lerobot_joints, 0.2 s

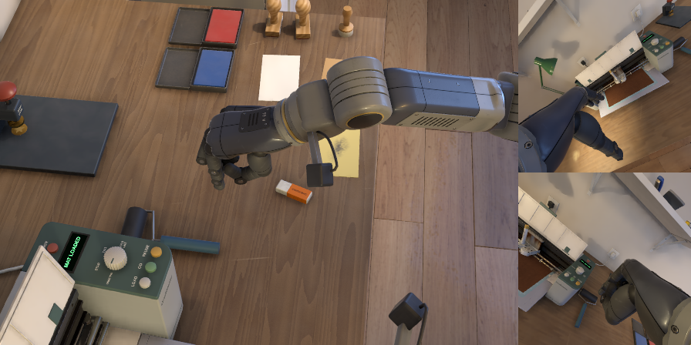R joints 30 71 -52 72 35 -67 25, 713 -209 1051, 29 1 -96, 96 3 29, 0, tips 21 44 80, 17 48 125, 6 44 74, -10 40 66, -22 38 59. L joints -6 62 -1 90 -3 -116 4, 572 154 1093, 0 0 -100, -100 0 0, 96, tips 15 12 123, 21 -106 124, 4 -106 125, -13 -107 122, -28 -104 102. Torso joints 564. Camera 550 407 1882, 11 -60 -79, -99 -14 -3
{"right_j1.pos": 30.2, "right_j2.pos": 71.0, "right_j3.pos": -52.5, "right_j4.pos": 71.8, "right_j5.pos": 35.0, "right_j6.pos": -66.9, "right_j7.pos": 24.7, "right_grip.pos": 0, "right_thumb_x.pos": 21.1, "right_thumb_y.pos": 44.2, "right_thumb_z.pos": 80.3, "right_index_x.pos": 17.1, "right_index_y.pos": 48.0, "right_index_z.pos": 124.6, "right_middle_x.pos": 6.1, "right_middle_y.pos": 43.7, "right_middle_z.pos": 74.5, "right_ring_x.pos": -9.8, "right_ring_y.pos": 40.1, "right_ring_z.pos": 66.4, "right_little_x.pos": -22.2, "right_little_y.pos": 38.3, "right_little_z.pos": 59.4, "left_j1.pos": -5.7, "left_j2.pos": 62.2, "left_j3.pos": -0.8, "left_j4.pos": 90.3, "left_j5.pos": -3.5, "left_j6.pos": -115.6, "left_j7.pos": 3.7, "left_grip.pos": 100, "left_thumb_x.pos": 15.0, "left_thumb_y.pos": 12.0, "left_thumb_z.pos": 123.1, "left_index_x.pos": 21.1, "left_index_y.pos": -105.7, "left_index_z.pos": 124.2, "left_middle_x.pos": 4.0, "left_middle_y.pos": -106.2, "left_middle_z.pos": 125.3, "left_ring_x.pos": -12.6, "left_ring_y.pos": -106.9, "left_ring_z.pos": 121.5, "left_little_x.pos": -28.2, "left_little_y.pos": -104.4, "left_little_z.pos": 102.2, "t1.pos": 563.5}

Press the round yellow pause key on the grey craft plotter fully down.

{"right_j1.pos": 26.0, "right_j2.pos": 68.2, "right_j3.pos": -54.0, "right_j4.pos": 63.9, "right_j5.pos": 30.1, "right_j6.pos": -55.0, "right_j7.pos": 25.5, "right_grip.pos": 0, "right_thumb_x.pos": 21.3, "right_thumb_y.pos": 44.7, "right_thumb_z.pos": 80.9, "right_index_x.pos": 16.7, "right_index_y.pos": 48.6, "right_index_z.pos": 125.0, "right_middle_x.pos": 6.0, "right_middle_y.pos": 43.6, "right_middle_z.pos": 74.6, "right_ring_x.pos": -9.8, "right_ring_y.pos": 40.1, "right_ring_z.pos": 66.3, "right_little_x.pos": -22.2, "right_little_y.pos": 38.3, "right_little_z.pos": 59.4, "left_j1.pos": -5.7, "left_j2.pos": 62.2, "left_j3.pos": -0.8, "left_j4.pos": 90.3, "left_j5.pos": -3.4, "left_j6.pos": -115.6, "left_j7.pos": 3.7, "left_grip.pos": 100, "left_thumb_x.pos": 15.0, "left_thumb_y.pos": 12.0, "left_thumb_z.pos": 123.1, "left_index_x.pos": 21.1, "left_index_y.pos": -105.7, "left_index_z.pos": 124.2, "left_middle_x.pos": 4.0, "left_middle_y.pos": -106.2, "left_middle_z.pos": 125.3, "left_ring_x.pos": -12.6, "left_ring_y.pos": -106.9, "left_ring_z.pos": 121.5, "left_little_x.pos": -28.2, "left_little_y.pos": -104.4, "left_little_z.pos": 102.2, "t1.pos": 563.9}
